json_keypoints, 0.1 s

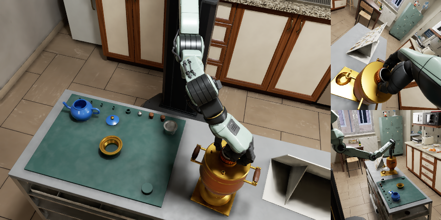R 725 358 287, 0 0 -100, 21 98 0, 54, tips 19 20 149, 31 92 150, 8 93 150, -13 51 68. Base. Camera 1274 298 1093, -61 -18 -77, -33 94 4
{"arm": {"points": [724.8, 357.1, 407.3, 716.8, 321.5, 287.2, 732.3, 393.9, 287.5], "thumb": [19.5, 19.7, 148.6], "index": [30.5, 92.5, 149.7], "middle": [8.3, 93.1, 149.9], "ring": [-13.4, 50.6, 68.4]}, "base": [0.0, 0.0, 0.000]}

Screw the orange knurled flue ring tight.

{"arm": {"points": [725.5, 356.6, 407.7, 712.8, 330.4, 287.6, 737.9, 383.9, 287.9], "thumb": [19.8, 31.7, 147.2], "index": [29.7, 85.9, 148.9], "middle": [7.6, 86.5, 148.0], "ring": [-13.4, 51.4, 66.8]}, "base": [0.1, 0.0, 0.000]}
